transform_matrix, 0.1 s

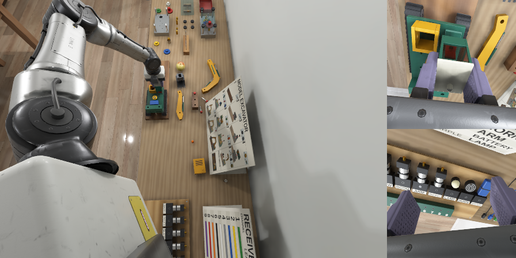R 60 -240 210, -2 -1 -100, 2 -100 1, 94. L 299 634 160, 0 1 -100, 89 -45 0, 35. Base. Head 61 69. Camera 187 49 937, 18 31 -93, 87 -49 0
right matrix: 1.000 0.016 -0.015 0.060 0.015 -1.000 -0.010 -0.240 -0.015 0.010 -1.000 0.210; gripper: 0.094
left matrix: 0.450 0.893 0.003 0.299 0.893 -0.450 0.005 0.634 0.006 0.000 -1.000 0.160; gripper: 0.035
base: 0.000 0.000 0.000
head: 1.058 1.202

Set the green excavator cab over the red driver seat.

right matrix: 1.000 0.016 -0.014 0.060 0.016 -1.000 -0.009 -0.240 -0.014 0.008 -1.000 0.210
left matrix: 0.451 0.892 0.003 0.299 0.892 -0.451 0.006 0.634 0.007 0.000 -1.000 0.155; gripper: 0.024
head: 1.055 1.201
